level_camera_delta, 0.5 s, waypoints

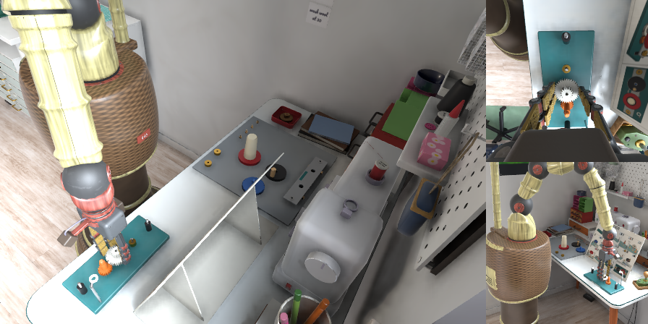R -256 739 393, 0 100 0, 86 0 -52, 51. Base. Camera 1542, 6 71 70, 100 -8 0

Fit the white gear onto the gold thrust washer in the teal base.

R500510500500500500491 B500500500
